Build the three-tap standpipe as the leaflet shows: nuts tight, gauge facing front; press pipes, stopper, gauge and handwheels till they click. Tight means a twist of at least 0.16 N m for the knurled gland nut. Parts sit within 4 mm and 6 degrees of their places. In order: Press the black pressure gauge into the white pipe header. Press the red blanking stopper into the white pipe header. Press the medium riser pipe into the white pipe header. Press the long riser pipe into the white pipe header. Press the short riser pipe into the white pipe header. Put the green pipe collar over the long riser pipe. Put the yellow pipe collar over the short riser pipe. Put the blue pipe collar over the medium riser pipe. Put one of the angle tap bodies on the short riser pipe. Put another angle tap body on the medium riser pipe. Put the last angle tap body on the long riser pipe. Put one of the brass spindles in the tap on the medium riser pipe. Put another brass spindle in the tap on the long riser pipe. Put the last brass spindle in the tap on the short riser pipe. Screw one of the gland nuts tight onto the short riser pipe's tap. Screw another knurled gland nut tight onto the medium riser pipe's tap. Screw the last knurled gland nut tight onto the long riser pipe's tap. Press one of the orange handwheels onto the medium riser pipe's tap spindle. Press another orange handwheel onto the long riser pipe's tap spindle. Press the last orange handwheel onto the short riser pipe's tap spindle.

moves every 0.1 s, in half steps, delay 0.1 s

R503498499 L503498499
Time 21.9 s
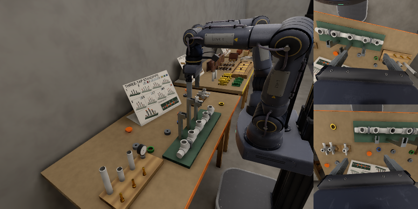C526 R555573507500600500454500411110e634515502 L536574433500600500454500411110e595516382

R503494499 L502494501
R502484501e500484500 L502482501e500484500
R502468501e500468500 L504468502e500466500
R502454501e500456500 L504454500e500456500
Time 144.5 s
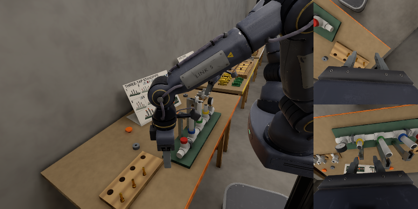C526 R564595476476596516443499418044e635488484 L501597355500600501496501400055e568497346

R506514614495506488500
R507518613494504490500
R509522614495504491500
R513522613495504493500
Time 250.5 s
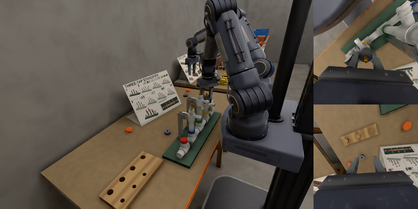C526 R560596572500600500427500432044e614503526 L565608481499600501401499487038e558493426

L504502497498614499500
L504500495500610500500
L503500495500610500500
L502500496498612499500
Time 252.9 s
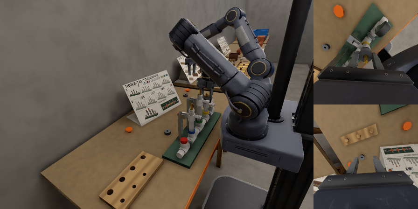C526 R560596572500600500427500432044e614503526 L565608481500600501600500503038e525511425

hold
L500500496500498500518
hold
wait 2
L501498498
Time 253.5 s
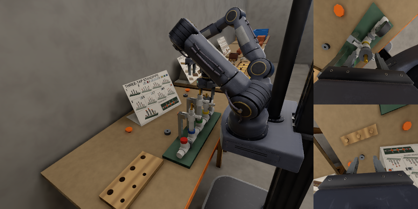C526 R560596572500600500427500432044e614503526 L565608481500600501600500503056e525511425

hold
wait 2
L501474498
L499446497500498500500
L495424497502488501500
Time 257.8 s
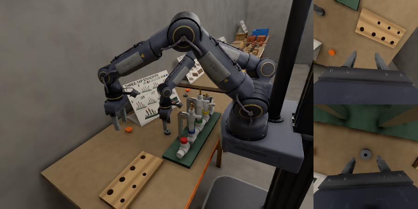C526 R503641465500600500468500405064e559530485 L452597409500600501473501404056e521505388

L505496504
hold
hold
R502516501
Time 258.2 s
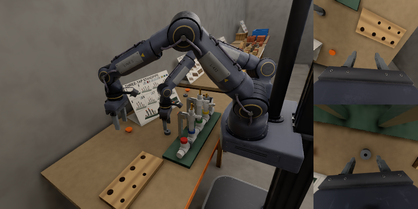C526 R503641465500600500468500405064e559530485 L452596410500600501473501404056e521505388

R502534501
R504548502
R504546502
R504540502
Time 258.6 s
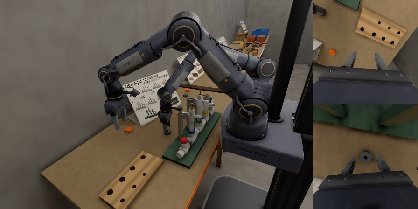C526 R503648465500600500468500405064e557534484 L452596410500600501473501404056e521505388

R502530501
R502516501
hold
hold
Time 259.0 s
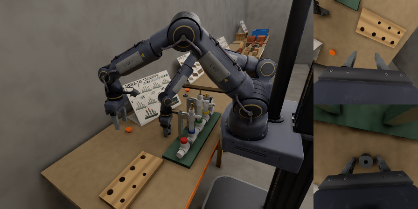C526 R503654465500600500468500405064e555539484 L452596410500600501473501404056e521505388

R503498499500500500464
hold
hold
hold
hold
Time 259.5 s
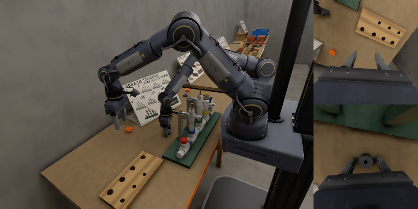C526 R503654465500600500468500405057e555539484 L452596410500600501473501404056e521505388

hold
hold
hold
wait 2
R502468501499498502500
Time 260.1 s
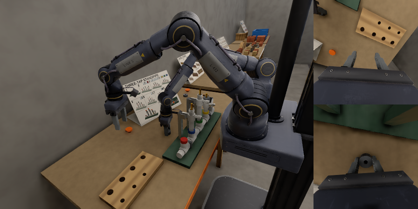C526 R503654465500600500468500405038e555539484 L452596410500600501473501404056e521505388

R503436499499496502500
R504402497500488500500
R504386497500476500500
R499374497500456500500
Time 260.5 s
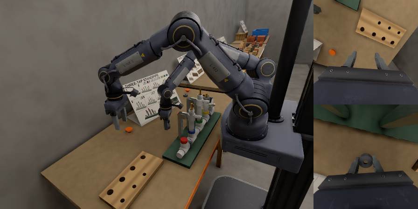C526 R503639465499600500474500403038e559531485 L452596410500600501473501404056e521505388

R498374499500438500500
R498382499501422498500
R498400499501412498500
R499414497500404500500
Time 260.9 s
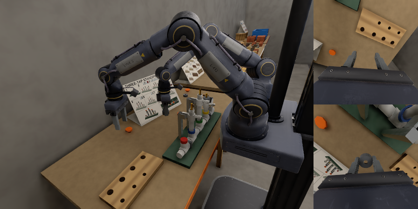C526 R503615464500600500520500402038e566519489 L452596410500600501473501404056e521505388

R501426498500404500500
R507434495500406500500
R510434489500406500500e512494521
R516434486502406501500
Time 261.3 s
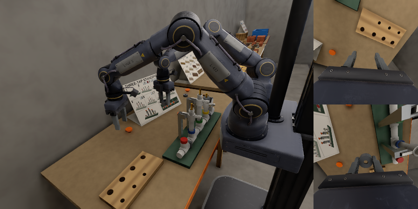C526 R503600463500600500578500437038e570515494 L452596410500600501473501404056e521505388

R522434482502406501500
R529434472500404500500
R536438468500406500500
R539442466500406500500
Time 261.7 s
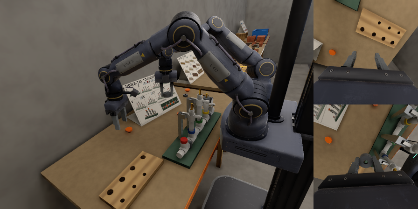C526 R507586458499600500600501499038e574512497 L452596410500600501473501404056e521505388

R545446462500404500500
R547458458501404498500
R544470459500406500500
R543482463500406500500e500504509
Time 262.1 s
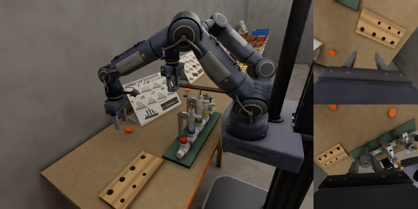C526 R516577451500600500578500562038e577509498 L452596410500600501473501404056e521505388

R544490466500404500500e497508512
R543500467500406500500
R543506467500406500500
R544514468500404500500
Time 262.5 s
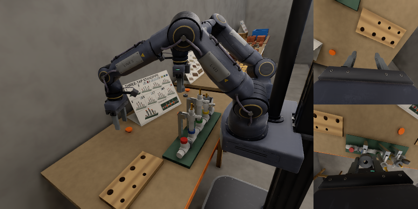C526 R524575443499600500521500598038e578510500 L452596410500600501473501404056e521505388

R544518470500406500500
R543526472498408499500
R541536476500416500500
R528548483500440500500e477530506
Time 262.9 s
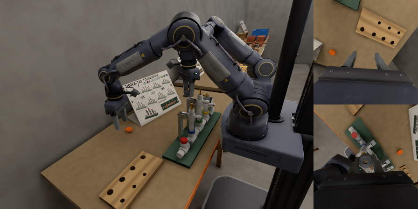C526 R532580437500600500456500590038e576512502 L452596410500600501473501404056e521505388

R516550490500468500500e478528505
R506534496
hold
hold
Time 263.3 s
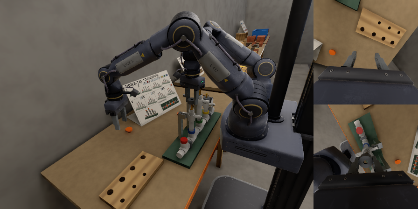C526 R535588435500600500438500578038e572517503 L452596410500600501473501404056e521505388

R504498502500500500500
R504498502
hold
R504502502
R503506504
R503508504
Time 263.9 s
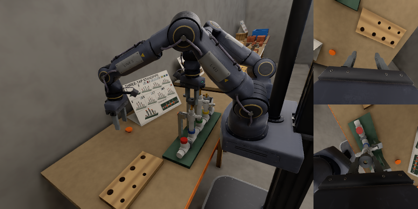C526 R535589435500600500438500578038e572517503 L452596410500600501473501404056e521505388

R504508502
R502508501
R502508501
R503506499
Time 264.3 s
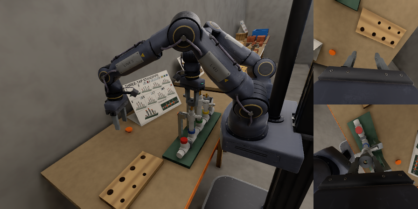C526 R535591435500600500438500578038e572518503 L452596410500600501473501404056e521505388

R503508499
R502508501
R502508501
R504506502
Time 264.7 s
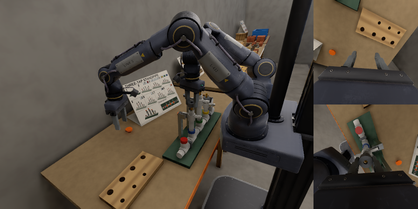C526 R534593435500600500438500578038e571518503 L452596410500600501473501404056e521505388

R504508502500498500500
R501508503500490500500
R502510501500482500500
R502510501499478502500
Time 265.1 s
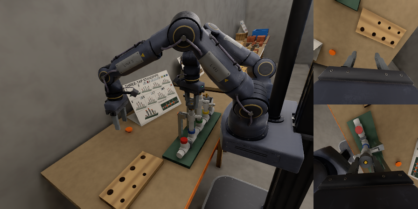C526 R534594436500600500434500575038e570519503 L452596410500600501473501404056e521505388

R504510500499478502500
R504510502500478500500
R504510502500480500500
R504512502500486500500
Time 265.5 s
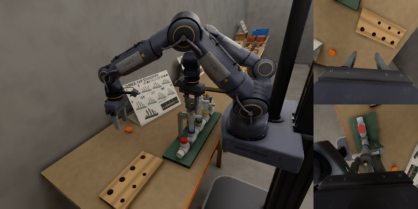C526 R534597436500600500423500564038e569521504 L452596410500600501473501404056e521505388

R504510500
R503510499
R502512501
R502512501
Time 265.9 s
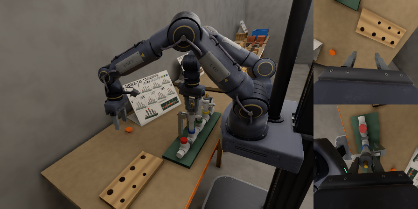C526 R534599435500600500421500561038e569523504 L452596410500600501473501404056e521505388

R504514502
R502498501500500500500
R504498502
hold
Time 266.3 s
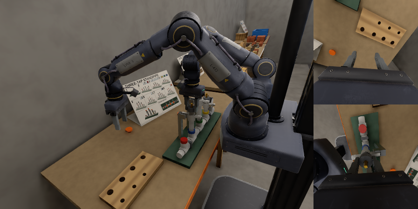C526 R534599435500600500420500561038e568523504 L452597410500600501473501404056e521505388

hold
hold
hold
R504498502500544500500
R504498502500590500500
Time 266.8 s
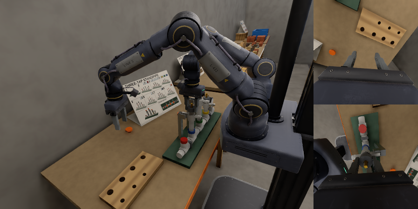C526 R534599436500600499422500562038e569523504 L452596410500600501473501404056e521505388

R504498502500612500500
R504500500501614498500
R504498502501612498500
R505498503500612500500e513476482
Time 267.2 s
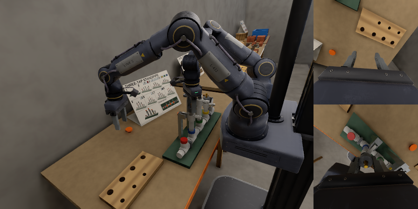C526 R534599436500600500488500599038e572516501 L452596410500600501473501404056e521505388

R505498503500614500500
R504498502500612500500
R504498500501612498500
R504496500501614498500
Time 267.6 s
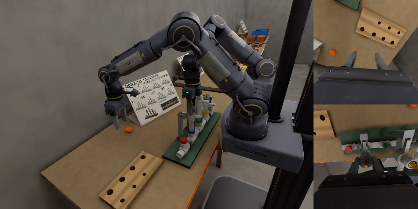C526 R535599436499600499564501577038e575511497 L452596410500600501473501404056e521505388

R504496502501612498500
R504498502500614500500
R504498500500612500500
R504498500500612500500
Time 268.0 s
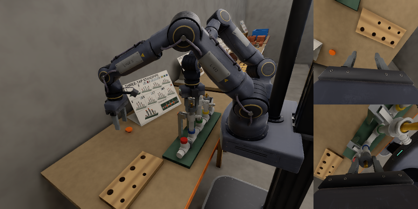C526 R535599436499600500600501508038e579505490 L452596410500600501473501404056e521505388

R504498500500614500500
R504498502500612500500
R504498502500612500500
R504498500500614500500
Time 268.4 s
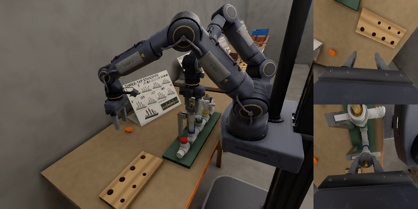C526 R535599435499600500575500434038e583501484 L452596410500600501473501404056e521505388

R504498500500614500500
R504498502498612499500
R504498502498614499500
R504498500500612500500
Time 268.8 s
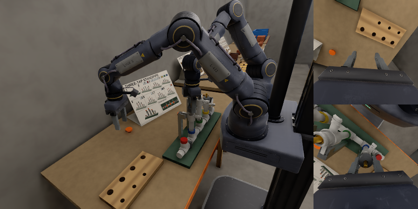C526 R535599435500600499504499400038e587497476 L452596410500600501473501404056e521505388

R503498499500614500500
R503498499500612500500e511494468
R502498501500614500500
R502498501500612500500
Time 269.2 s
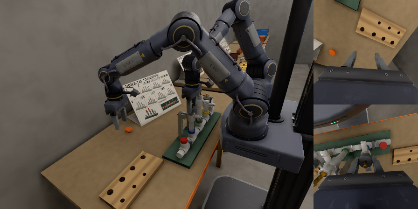C526 R535599435500600500430500428038e590495469 L452596410500600501473501404056e521505388

R502498501500612500500
R502498501500612500500
R504498502500612500500
R504498502500612500500
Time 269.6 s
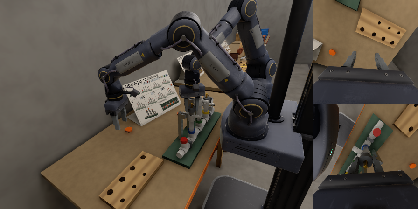C526 R534600435500600500400500501038e593495461 L452596410500600501473501404056e521505388

R504498502500612500500
R504498502500610500500
R504498502500610500500
R504500502500604500514e521516435
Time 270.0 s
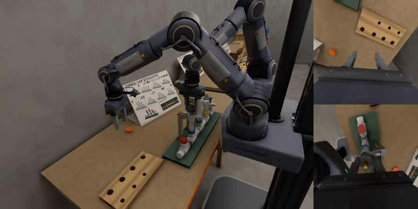C526 R534600435500600499431500572038e596495452 L452596410500600501473501404056e521505388

R504498502500570500513
R502498501
hold
hold
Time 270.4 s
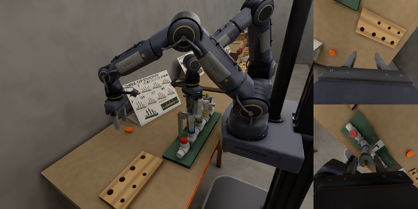C526 R534600436500600499465501594052e600497444 L452596410500600501473501404056e521505388

hold
R504498500502494501500e501504489
R504498500502458501500e502502492
R504498500500416500500
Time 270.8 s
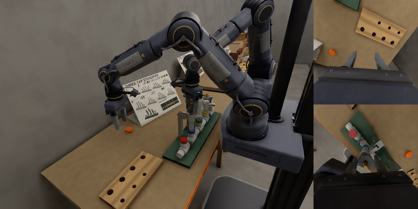C526 R534600436500600500461500592051e600497443 L452596410500600501473501404056e521505388

R504498502500394500500
R504498502500390500500
R504500500500390500500
R503500499500392500500
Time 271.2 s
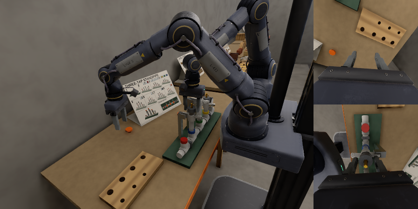C526 R535600436500600500409500541051e598496449 L452596410500600501473501404056e521505388

R502498501500392500500
R502496501500390500500
R504498502500392500500
R504500500500390500500
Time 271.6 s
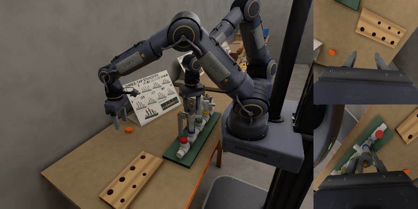C526 R534599435500600500406500465051e595495457 L452596410500600501473501404056e521505388

R503498499500392500500
R502498501500390500500
R502500501500392500500
R504500502500392500500
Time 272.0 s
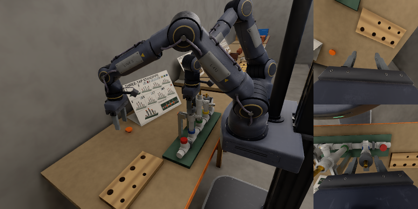C526 R534599435500600500459500409051e591495466 L452596410500600501473501404056e521505388

R504498500500392500500
R504498500500392500500
R503500499500392500500
R503500499500390500500
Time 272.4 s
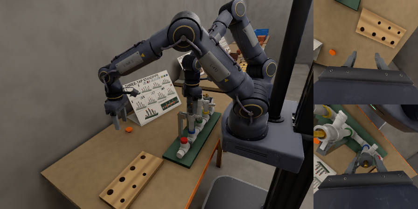C526 R535599435500600500534500406051e588497473 L452596410500600501473501404056e521505388

R502500501500392500500
R502498501500392500500
R504498502500392500500
R502498501499390502500
